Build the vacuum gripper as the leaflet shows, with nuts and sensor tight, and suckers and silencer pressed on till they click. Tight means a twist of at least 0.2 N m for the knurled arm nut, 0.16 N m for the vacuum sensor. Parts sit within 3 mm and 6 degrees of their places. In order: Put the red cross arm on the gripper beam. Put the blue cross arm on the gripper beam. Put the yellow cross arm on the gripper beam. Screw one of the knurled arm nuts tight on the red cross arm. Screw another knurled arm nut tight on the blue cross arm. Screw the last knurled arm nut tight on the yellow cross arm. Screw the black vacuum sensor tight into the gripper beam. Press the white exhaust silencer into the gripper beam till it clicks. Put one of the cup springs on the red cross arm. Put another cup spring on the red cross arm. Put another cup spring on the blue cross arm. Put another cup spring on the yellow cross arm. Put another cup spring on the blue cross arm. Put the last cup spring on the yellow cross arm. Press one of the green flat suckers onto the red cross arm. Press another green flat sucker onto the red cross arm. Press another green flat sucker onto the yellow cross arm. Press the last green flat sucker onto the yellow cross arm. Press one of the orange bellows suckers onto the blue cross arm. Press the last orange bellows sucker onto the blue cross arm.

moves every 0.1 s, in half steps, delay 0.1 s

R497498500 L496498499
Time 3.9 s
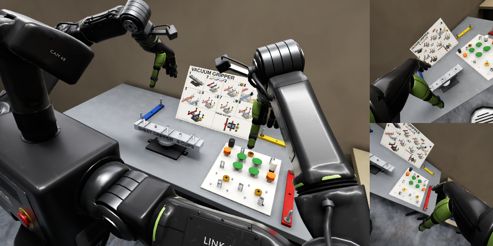C532 R550576365500600500554500584096t515488623i521606624m504606625r487607622l472604602e544566279 L487572430500600500446500416096t515512623i521394624m504394625r487393622l472396602e410549445

hold
Ri501500500r500489501l500498501
R496496499i502500500m501500500r500458494l502476507 L497498500
Rm502500500r502436467l506446496
Rr503448447l507439468
Ri501500500r502476456l504462454
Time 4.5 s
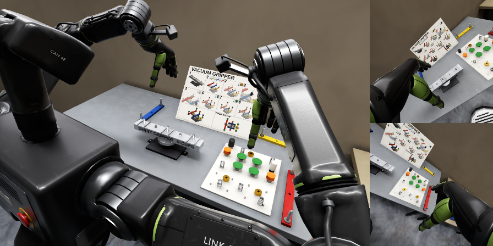C532 R549576365500600500554500584096t515488623i523605624m505606625r488551603l476564606e544566279 L488572431500600500446500416096t515512623i521394624m504394625r487393622l472396602e410549445

Rl502488463
Rl500500483
Rr500501495l501500494
Rr500501496
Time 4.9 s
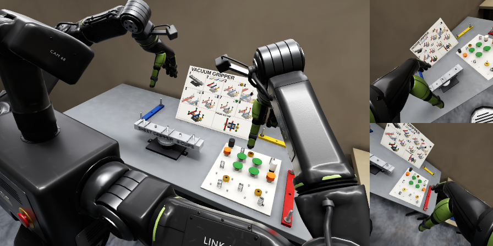C532 R549576365500600500554500584096t515488623i524605624m506606625r490539570l478539561e544566279 L488572431500600500446500416096t515512623i521394624m504394625r487393622l472396602e410549445

R494498503501502501500
R491498505504502504500
R489498508507504510500
R486498511511508514500
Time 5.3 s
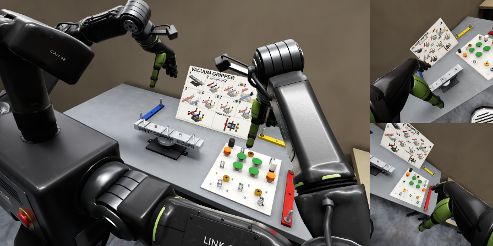C532 R549576366498600502555500583096t515488623i524605624m506606625r490540567l479539559e544567279 L488572431500600500446500416096t515512623i521394624m504394625r487393622l472396602e410549445

R481498515512510519500e497502494
R476498518515510522500e496502493
R473494521518512527500e497504494
R471492525519514531500e501510496
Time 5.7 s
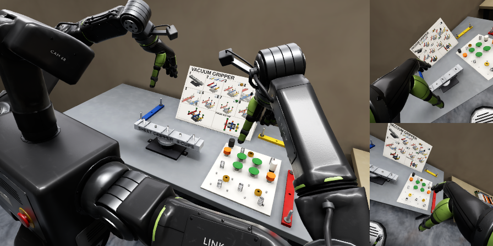C532 R544576370483598513561500579096t515488623i524605624m506606625r490540567l479539559e544567278 L488572431500600500446500416096t515512623i521394624m504394625r487393622l472396602e410549445

R470490526519518537500e500506497
R468488528522520543500e499508496
R467482529523522547500e499510493
R465478530523522553500e500512494
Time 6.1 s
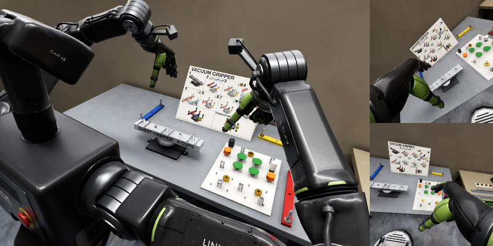C532 R537574377459586531570508570096t515488623i524605624m506606625r490540567l479539559e543568277 L488572431500600500446500416096t515512623i521394624m504394625r487393622l472396602e410549445

R465474530521524560500e500512494
R468468531523526567500e499512493
R473462529521528571500e499512493
R477458528520528575500e500514494
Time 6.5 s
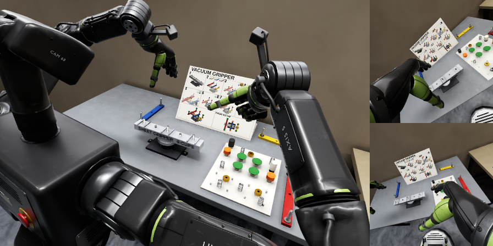C532 R530567384434553553574532560096t515488623i524605624m506606625r490540567l479539559e543570275 L488572431500600500446500416096t515512623i521394624m504394625r487393622l472396602e410549444

R483454525518526582500e501516496
R491450522517526589500e500516494
R500448520514526595500e500516494
R510450519512526599500e500516494
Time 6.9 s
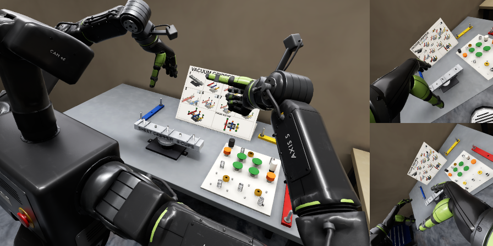C532 R528555390430499571553566553096t515488623i524605624m506606625r490540567l479539559e543573274 L488572431500600500446500416096t515512623i521394624m504394625r487393622l472396602e410550445

R520450515511524603500
R528454512509520608500
R538462511508518612500
R547470508506516613500e501516496
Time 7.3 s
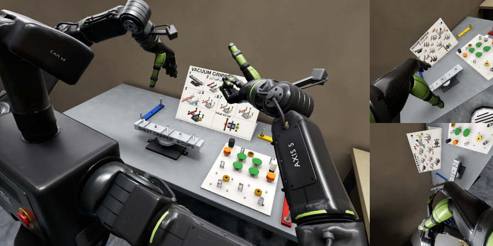C532 R535543394465449579499584554096t515488623i524605624m506606625r490540567l479539559e543575273 L488572431500600500446500416096t515512623i521394624m504394625r487393622l472396602e410549444

R552478502508512615500e503520497
R558484503512510619500e503516500
R568486501517510625500e504516501
R576490501525512624500
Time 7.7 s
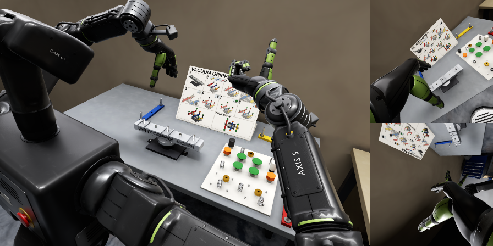C532 R550539394525439575440551562096t515488623i524605624m506606625r490540567l479539559e543579273 L488572431500600500446500416096t515512623i521394624m504394625r487393622l472396602e410549445

R581498497529514619500
R581514494529516614500e511518514
R578530492529518611500e511514514
R574548490529518608500e511514514
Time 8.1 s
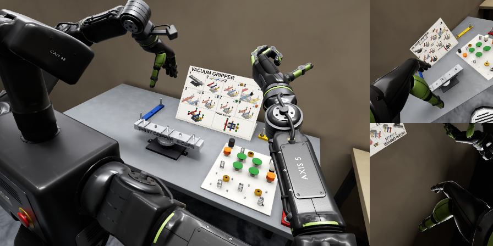C532 R570543393576472559435476572096t515488623i524605624m506606625r490540567l479539559e546583276 L488572431500600500446500416096t515512623i521394624m504394625r487393622l472396602e410549445

R570558486531520604500e512518516
R572562483529526597500
R578556480527532588500
R577552482521534580500
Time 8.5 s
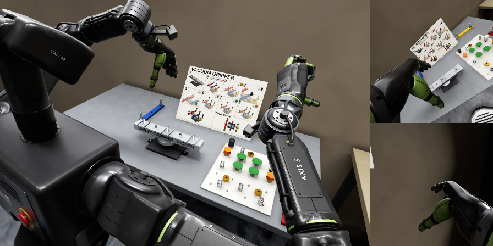C532 R587558390586525545486427567096t515488623i524605624m506606625r490540567l479539559e549588280 L488572431500600500446500416096t515512623i521394624m504394625r487393622l472396602e410549445

R564554488514532575500e526528550 Le500500500
R544556497510528571500e526520556
R521554505504522565500e523514553
R501556510499518562500e522506557
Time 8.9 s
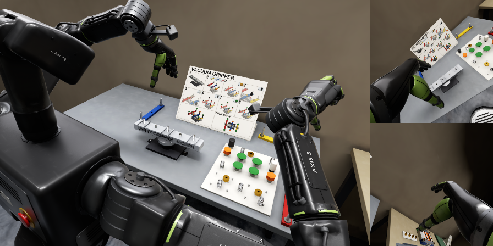C532 R599572388568566532542429556096t515488623i524605624m506606625r490540567l479539559e554592291 L488572431500600500446500416096t515512623i521394624m504394625r487393622l472396602e410549445

R486550514493514556500e519500554
R473542515489510552500e516498551
R466534513488508548500e515492553
R462526512486506541500e512490550
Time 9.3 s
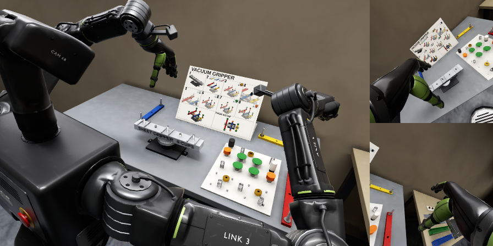C532 R595584390537590523572456553096t515488623i524605624m506606625r490540567l479539559e558592302 L488572431500600500446500416096t515512623i521394624m504394625r487393622l472396602e410549444

R462520506485504536500e509490541
R466514497485504531500e506488533
R473512487485508525500e505492523
R483512480485510520500e504494516
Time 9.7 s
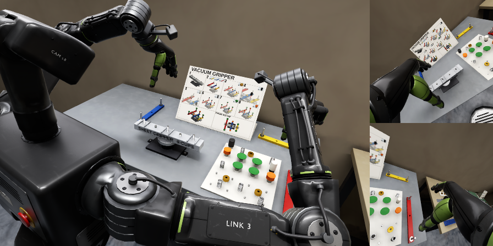C532 R587589391513598512583482553096t515488623i524605624m506606625r490540567l479539559e559590309 L488572431500600500446500416096t515512623i521394624m504394625r487393622l472396602e410549444

R491510476487510515500e500492506 Le500500500
R495508474488510511500e500492503
R495506477490508510500e500496503
R496504484493506507500e500496503
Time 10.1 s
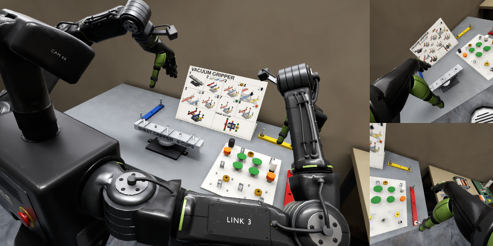C532 R585592385503600502588497548096t515488623i524605624m506606625r490540567l479539559e559588310 L488572431500600500446500416096t515512623i521394624m504394625r487393622l472396602e410549444

R497502491
R497498494
hold
hold
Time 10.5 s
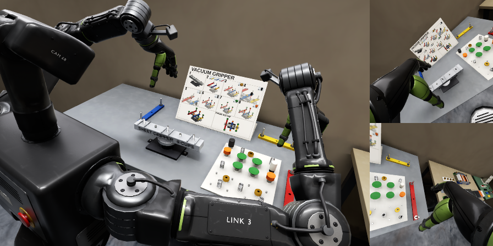C532 R585593384500600500589500546096t515488623i524605624m506606625r490540567l479539559e559588310 L488572431500600500446500416096t515512623i521394624m504394625r487393622l472396602e410549444

hold
hold
hold
R494494500
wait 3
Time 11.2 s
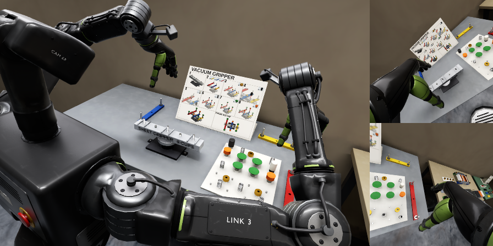C532 R585592384500600500589500546096t515488623i524605624m506606625r490540567l479539559e559588310 L488572431500600500446500416096t515512623i521394624m504394625r487393622l472396602e410549444

R506518503500510500500t500502501i500497501m500499500 L469498508e467490504
R514544509500520500500t500506502i500494502m500497501r500500498l500500499 L439498520e428478506
R520564515500528500500t500504501i500494501m500495500r500500499l500500501 L413498531e398478504
R525574517500534500500t500507501i500495500m500490500l500500501 L399498536e392496509
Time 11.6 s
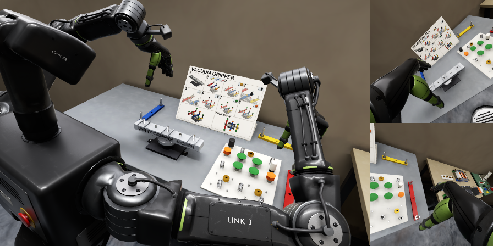C532 R587599385500600500593500537096t515491624i524602626m506604626r490540566l479539559e559591310 L480572433500600500446500416096t515512623i521394624m504394625r487393622l472396602e396546445

R531580518500538500500m500496499l500500501 L393498536e396518514
R532582519499538499500t500510500i500496500m500492500 L396498536e402528511
R531584518499538499500t500504500i500495500 L399498536e404532504
R529582516500538500500t500508500i500490500m500489500 L396496536
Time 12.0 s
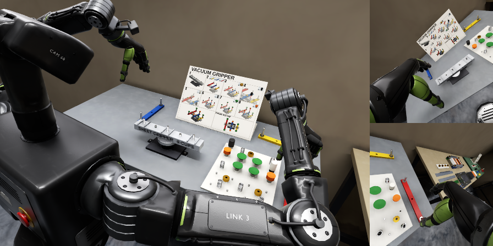C532 R594617389500600499599500510081t515500625i524596626m506596625r490540566l478539560e559596316 L457572442501600500446500416096t515512623i521394624m504394625r487393622l472396602e374551447

R528580515501538499500t500501500i500499500m500499500 L393496536
R528580515500538497500t500507500i500498500m500497500r500500498l501501498 L393498536
R528578515499536499500t500507500i500496500m501495500r500500501l501500500 L395500538
R529578513500536500500t500510500i500489500m501489500r500500501 L396498539
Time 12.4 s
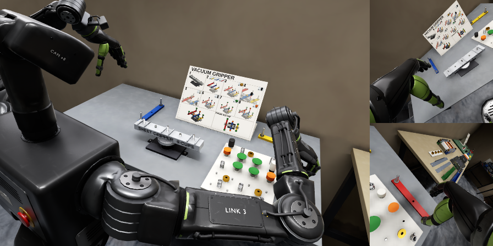C532 R601635393500600500598500482070t515505625i524591626m506590625r490540565l479539559e558603325 L435572450501600500446500416096t515512623i521394624m504394625r487393622l472396602e353561445

R527570513501536499500t500509500i500489500m500489500r500500501l500500501 L396498536
R522562512500534497500t500502500i500495500m500495500 L395496535
R517552509500522497500t500502500i500495500m500496500 L396498536
R510544504t500502500e494510517 L397498535
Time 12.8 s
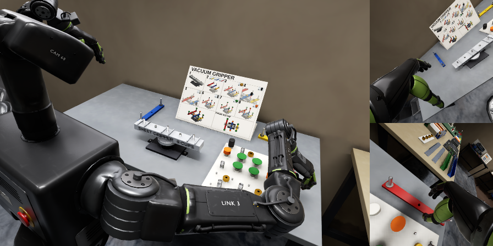C532 R607650396500600499590500457051t515514625i524580626m506579625r490540566l479539560e556609335 L413571458501600500446500416096t515512623i521394624m504394625r487393622l472396602e338572438

R504526499500500500500 L397498535
R501506499t500503499i500498499m500498499 L402496533
Rt500501500i500500499m499500500 L419498528
Ri500501500m500501500 L443496519
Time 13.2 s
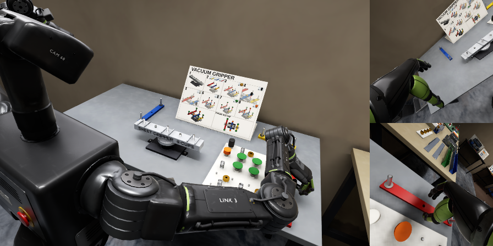C532 R608655396500600499590500456045t516517624i524576625m507577625r490540566l479539560e556609335 L391572466501600499446500416096t515512623i521394624m504394625r487393622l472396602e329580431

Rm500501500 L473498509
L491498503
hold
hold
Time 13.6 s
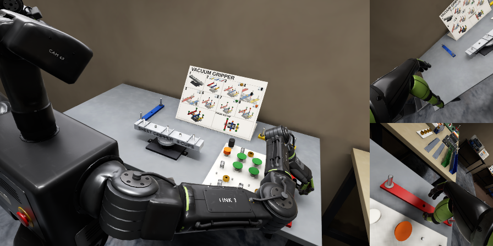C532 R608655396500600499590500457047t515516625i524578625m506577625r490540566l479539560e556609336 L386572469500600500446500416096t515512623i521394624m504394625r487393622l472396602e328581430

hold
hold
R500500497 L500496494
R501500496
hold
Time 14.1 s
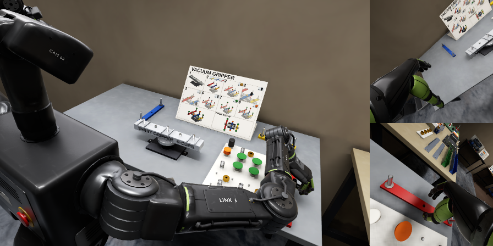C532 R608655396500600499590500457047t515516625i524578625m506577625r490540566l479539560e556609335 L386571468500600500446500416096t515512623i521394624m504394625r487393622l472396602e328581430

hold
hold
R500516500
R501534499
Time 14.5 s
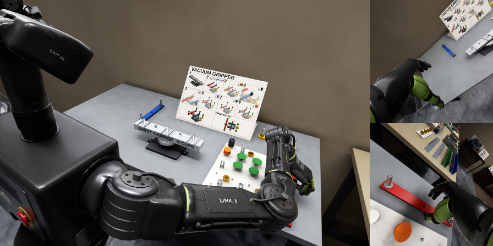C532 R608657396500600499590500457047t515516625i524578625m506577625r490540566l479539560e556610336 L386571468500600500446500416096t515512623i521394624m504394625r487393622l472396602e328581430

R501538499
R503532500
R500520500
R499508499
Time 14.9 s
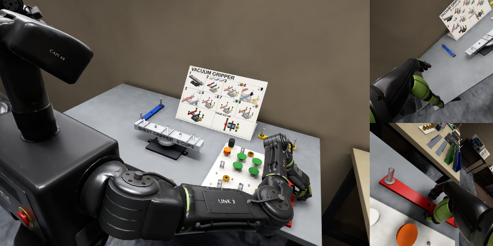C532 R609664396500600499590500457047t515516625i524578625m506577625r490540566l479539560e555612337 L386571468500600500446500416096t515512623i521394624m504394625r487393622l472396602e328581430

hold
hold
Rt499506499i500495500m500496500
hold
R500498497t500505500i500495500m500496500
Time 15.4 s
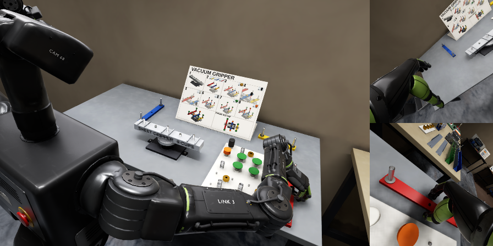C532 R609664396500600499590500457042t515519624i524575625m506576625r490540566l479539560e555613336 L386571468500600500446500416096t515512623i521394624m504394625r487393622l472396602e328581430

Rt500503500i500499500m500499500
Rt501508499i500496499m500497499r500500498l500500498
Rt501515497i499493499m500493499r500500497
Rt501512498m500494499r500500497l501500497
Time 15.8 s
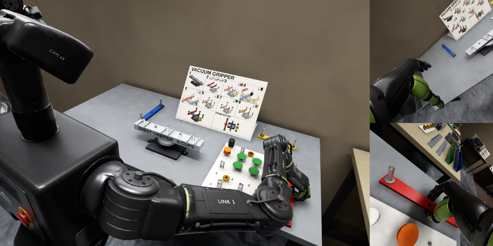C532 R609664396500600499590500457032t515525624i524571625m506572624r490540565l478539559e555613336 L386571468500600500446500416096t515512623i521394624m504394625r487393622l472396602e328581430

Rt501511497i500495499m500495499r500500497l501501497
Rt501511497i500494499r500500497
Rt501514496i500491498m500493498r500500497l501500498
Rr500500497l500500498
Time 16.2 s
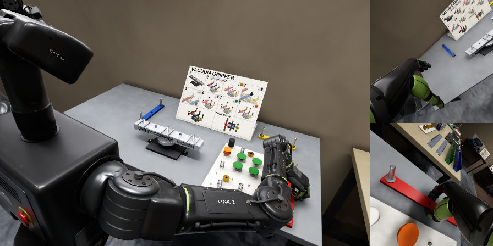C532 R609664396500600499590500457025t515528623i524569625m507569624r490540561l479540555e555613336 L386571468500600500446500416096t515512623i521394624m504394625r487393622l472396602e328581430

Rm499493498l500500498
Rr500501497l500500498
R499494499l500501498
R499472499
R499442496
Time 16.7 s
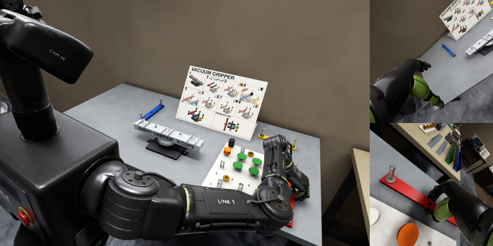C532 R609663396500600499590500457025t515528624i524568625m506569624r490541557l478541552e555612336 L386571468500600500446500416096t515512623i521394624m504394625r487393622l472396602e328581430

R493416487m500493498r500501499l500501499
R484402474
R473406457
R463420441r499501499e513470435
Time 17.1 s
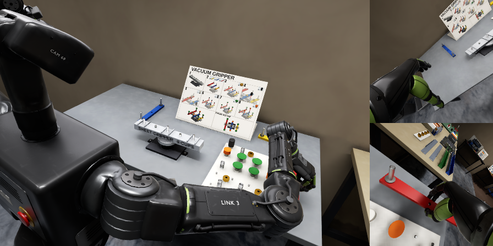C532 R606644391500600500590500457025t515528624i524568625m506569625r490542556l478542551e558606329 L386571468500600500446500416096t515512623i521394624m504394625r487393622l472396602e328581430

R457432433e510472429
R455440433e506476434
R461452443
R474466458
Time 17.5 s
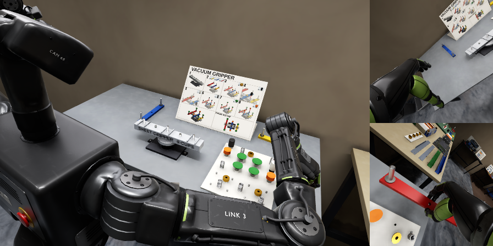C532 R597632378501600500590499457025t515528624i524568625m506569625r490542556l478542551e559601315 L386571468500600500446500416096t515512623i521394624m504394625r487393622l472396602e328581430

R486482477
R495492491
L499498499
hold
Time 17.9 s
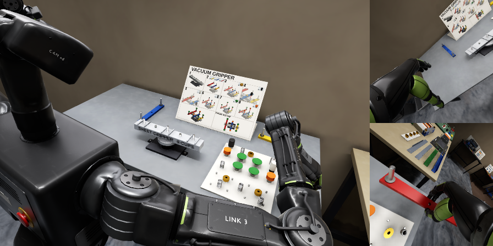C532 R595630375500600499590500457025t515528624i524568625m506569625r489542556l478542551e559600312 L386571468500600500446500416096t515512623i521394624m504394625r487393622l472396602e328581430

B501500501
B507497509
B519492523
B533488539
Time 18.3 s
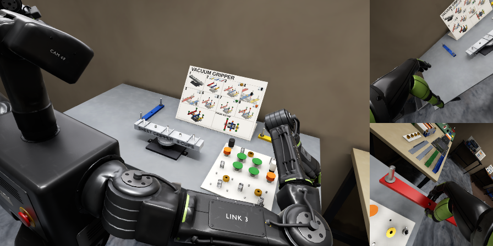C532 R596629381500600500591500459025t515528624i524568625m506568625r489542556l478542551e563600319 L383571468501600500448501414096t515512623i521394624m504394625r487393622l472396602e328581429

B544485552
B551482559
B552482561
B549483557
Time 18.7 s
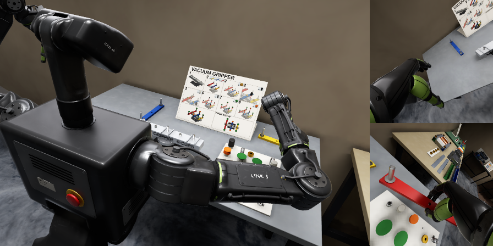C532 R605630424499600499597500475025t515528624i524568625m506569625r489542556l478542551e581600356 L382571474500600500464500407096t515512623i521394624m504394625r487393622l472396602e332581425

B541486549
B530489536
B516494520
hold
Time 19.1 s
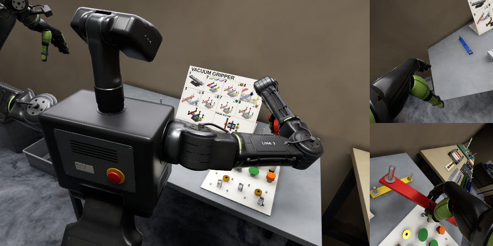C532 R606630453500600499599500486025t515528624i524568625m506569625r489542556l478542551e590600381 L378571477500600499474500403096t515512623i521394624m504394625r487393622l472396602e334581422

L496496491502500499500
hold
hold
Rt502514496i498492498r500501500
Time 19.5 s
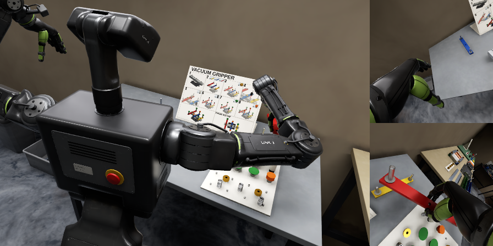C532 R605629451500600500599500486025t515528624i524568625m506569625r489542556l478542551e590600381 L377571475501600501474501403096t515512623i521394624m504394625r487393622l472396602e334581422

hold
hold
hold
hold
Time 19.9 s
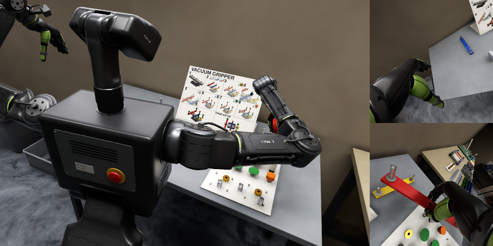C532 R606630452500600499599500486025t516528624i523568625m506568625r490543556l478542551e590600381 L378571477501600500474500403096t515512623i521394624m504394625r487393622l472396602e334581422

R480496501500490500500 L499498498
R463496507500478500500
R446494508500470500500
R437492508500466500500
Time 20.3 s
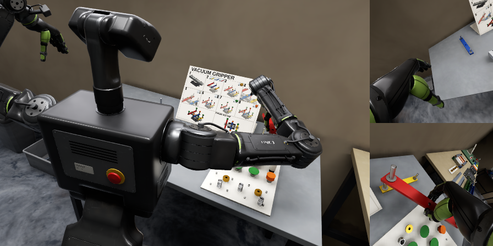C532 R599630453500600499600500500025t516528624i523568625m506568625r490543556l478542551e590601381 L378571477501600500474500403096t515512623i521394624m504394625r487393622l472396602e334581423

R433492508500462500500
R431494509500462500500
R433494508501462502500 L498498496
R434494510501462502500
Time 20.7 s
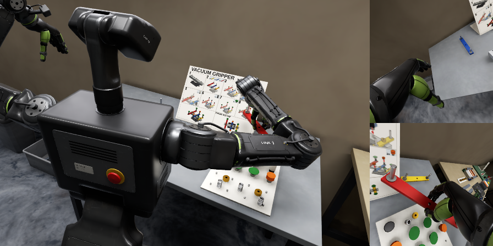C532 R584629456500600499596500528025t516528624i523568625m506568625r490543556l478542551e590601381 L378571477501600500474500403096t515512623i521394624m504394625r487393622l472396602e334581423

R434494510500462500500
R434494510500462500500e498498510
R435494507501462502500e499494507
R435492507501462502500
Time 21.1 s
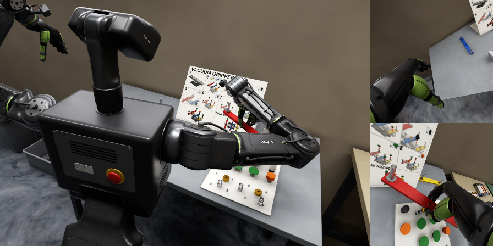C532 R570629458501600499584500554025t516528624i523568625m506568625r490543556l478542551e590601383 L378571477501600500474500403096t515512623i521394624m504394625r487393622l472396602e334581422

R433492508500462500500t500514496
R434492510500462500500
R434494510500462500500
R432492511501462502500
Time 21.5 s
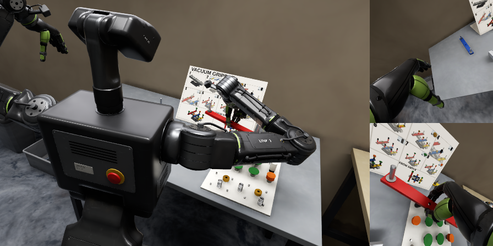C532 R555628460501600499565500576025t516528624i523568625m506568625r490543556l478542551e588602387 L378571477501600500474500403096t515512623i521394624m504394625r487393622l472396602e334581423

R431492509501462502500
R433494508500462500500
R435496507500462500500
R436494509501462502500
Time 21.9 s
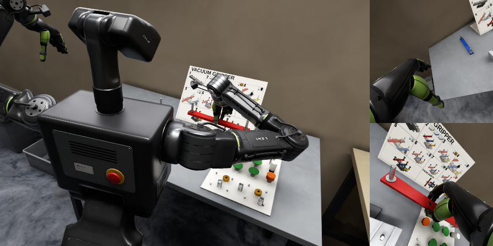C532 R540627463501600499541500591025t515528624i523568625m506568625r490543556l478542551e586604393 L378571477501600500474500403096t515512623i521394624m504394625r487393622l472396602e334581423

R436494509501462502500
R435494507500462500500e489502528
R435494507500462500500e485500532
R433494508501462502500e483500533
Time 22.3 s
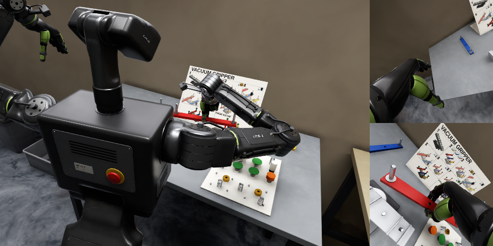C532 R526627465501600500513500599025t515528624i523568625m506568625r490543556l478542551e583604400 L378571477501600500474500403096t515512623i521394624m504394625r487393622l472396602e334581422

R433494508501462502500
R433492508500462500500
R435492507500462500500
R435494507501462502500
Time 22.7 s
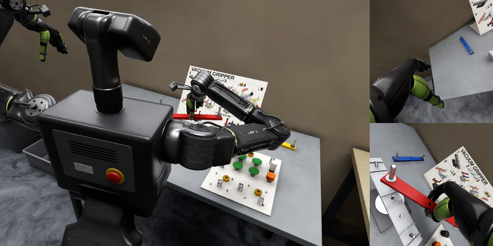C532 R511626467501600500484501599025t515528624i523568625m506568625r490543556l478542551e578605408 L378571477501600500474500403096t515512623i521394624m504394625r487393622l472396602e334581422

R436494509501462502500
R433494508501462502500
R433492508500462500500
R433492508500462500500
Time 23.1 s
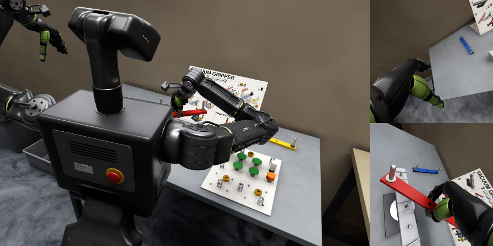C532 R497625470501600500457501590025t515528624i523568625m506568625r490543556l478542551e571606417 L378571477501600500474500403096t515512623i521394624m504394625r487393622l472396602e334581422

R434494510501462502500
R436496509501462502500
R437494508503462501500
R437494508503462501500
